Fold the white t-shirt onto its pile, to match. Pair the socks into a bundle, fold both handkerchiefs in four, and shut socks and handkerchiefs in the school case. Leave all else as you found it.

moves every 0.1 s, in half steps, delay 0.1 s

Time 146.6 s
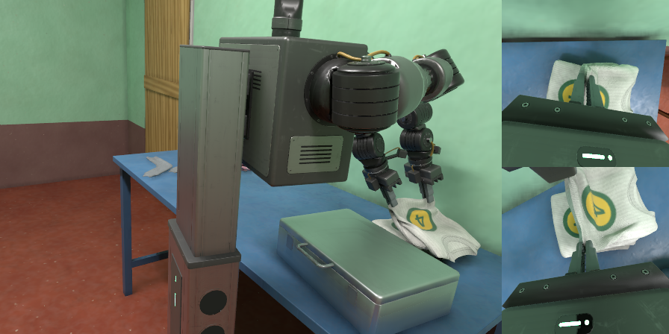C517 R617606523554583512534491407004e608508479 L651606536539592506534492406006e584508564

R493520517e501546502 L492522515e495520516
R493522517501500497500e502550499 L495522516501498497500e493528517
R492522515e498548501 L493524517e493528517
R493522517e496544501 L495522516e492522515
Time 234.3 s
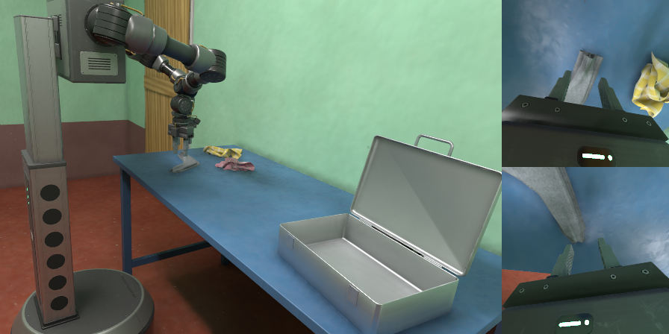C517 R431614652501600500584500445046e466515612 L424617714500600500583499556051e376514732

R518482471500516500500 L503494476500492500503
R521480468500518500500 L503494476501492502500
R525480467500520500500 L503494472499490503500
R526482464500522500500 L504492467498490501497
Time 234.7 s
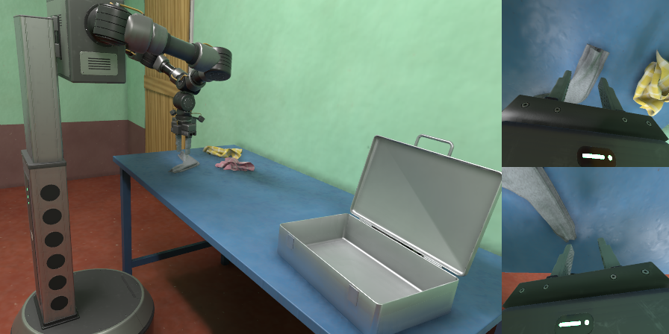C517 R435610646501600500576500435046e471513606 L424616709500600501579500561052e378514731

R527482462498524501500 L503494465500488500500
R529482459498524501500 L503494465500488500500
R531484458500526500500 L505494463500488500500
R532486456500528500500 L504494461500488500500
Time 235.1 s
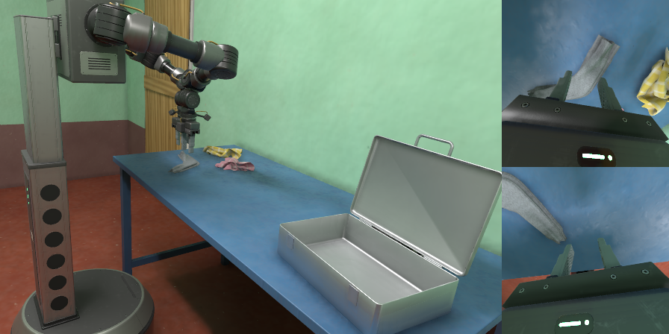C517 R441605636501600500562499421046e478510594 L425614701500600500573500568049e381515728

R535486453500528500500 L505496458500488500500
R534486451500528500500 L505496456500486500500
R536486448500532500500 L505496452500486500500
R538486448500532500500 L505496452500486500500
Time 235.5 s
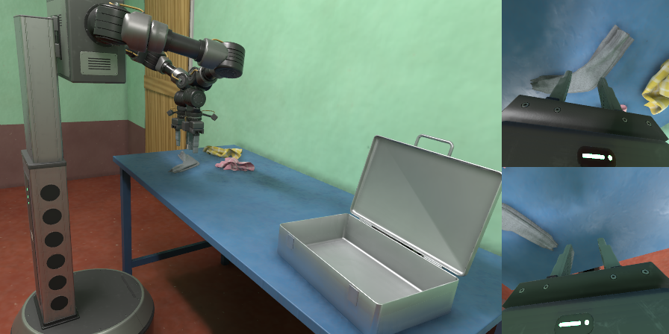C517 R448603628501600500546500411046e482508585 L426614693500600500567500574049e383517725

R539488445498534501500e520484434 L505498450500484500500
R540488443498536501500e518482433 L504498448500484500500e524504471
R542490442500536500500e514484428 L505498446500484500500
R543490439500536500500 L507498445500484500500
